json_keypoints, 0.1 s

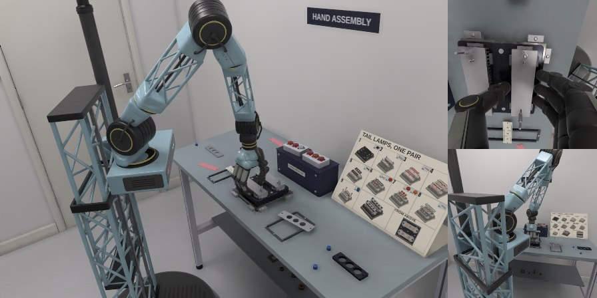R 487 76 67, 0 0 -100, -88 -48 0, 48, tips 0 -36 175, 30 35 177, 0 35 177, -30 34 177. Base. Camera 405 -1268 936, -1 89 -46, 99 -4 -10
{"arm": {"points": [486.0, 76.1, 187.5, 516.4, 92.3, 67.6, 456.7, 59.3, 67.4], "thumb": [0.0, -36.4, 175.5], "index": [30.3, 35.0, 177.5], "middle": [0.0, 35.0, 177.4], "ring": [-30.3, 34.5, 177.2]}, "base": [0.0, 0.0, 0.000]}

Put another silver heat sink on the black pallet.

{"arm": {"points": [486.1, 75.2, 193.3, 517.2, 91.7, 73.5, 456.1, 58.0, 73.2], "thumb": [0.0, -36.7, 175.6], "index": [30.3, 35.8, 177.6], "middle": [0.0, 35.4, 177.7], "ring": [-30.3, 35.0, 177.6]}, "base": [0.1, 0.0, 0.000]}
